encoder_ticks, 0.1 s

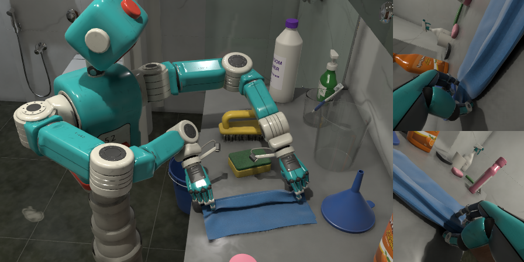R joints 93 -8 -100 99 -140 108 -44, 340 91 19, 32 12 -94, 85 -48 23, 18, tips 10 12 82, 10 50 83, 5 29 49, -7 27 42, -14 26 39. L joints 105 69 -113 94 73 -24 6, 442 263 14, 31 11 -94, -86 46 -23, 18, tips 10 -12 81, 10 -50 83, 4 -29 48, -7 -26 44, -14 -26 39. Torso joints 325. Camera 789 -336 654, -62 53 -58, 65 76 1
3106,1960,913,3178,458,3281,1550,18,10,12,82,10,50,83,5,29,49,-7,27,42,-14,26,39,3238,2838,760,3120,2881,1771,2114,18,10,-12,81,10,-50,83,4,-29,48,-7,-26,44,-14,-26,39,325

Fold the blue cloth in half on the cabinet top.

3129,1958,940,3188,481,3301,1541,18,10,11,82,10,50,83,5,29,49,-7,27,43,-14,26,39,3266,2853,771,3133,2915,1736,2082,21,10,-8,82,10,-50,83,4,-29,49,-7,-26,44,-14,-26,40,325
